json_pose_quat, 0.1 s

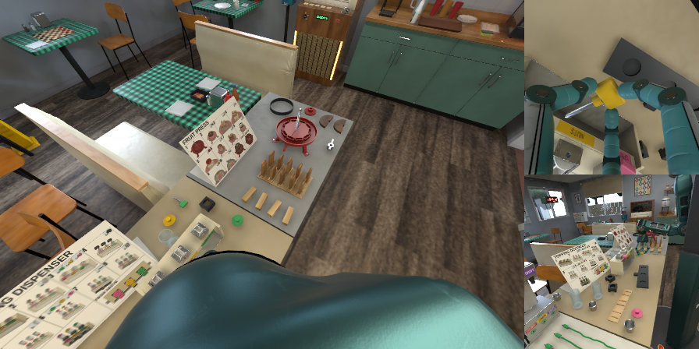R 271 63 139, 0 0 -100, -69 72 0, 33, tips 0 -28 152, 16 9 149, -25 14 152. Base. Head -25 55. Camera 95 -31 923, 52 -24 -82, -42 -91 0
{"arm": {"position": [0.271, 0.063, 0.139], "rotation": [0.001, 0.373, -0.928, 0.002], "gripper": 0.033, "thumb": [0.000, -0.028, 0.152], "index": [0.016, 0.009, 0.149], "middle": [-0.025, 0.014, 0.152]}, "base": [0.000, 0.000, 0.000], "head": [-0.438, 0.959]}

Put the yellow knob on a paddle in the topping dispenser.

{"arm": {"position": [0.274, 0.075, 0.145], "rotation": [0.000, 0.429, -0.903, 0.002], "gripper": 0.018, "thumb": [0.000, -0.017, 0.148], "index": [0.014, 0.006, 0.148], "middle": [-0.014, 0.002, 0.147]}}
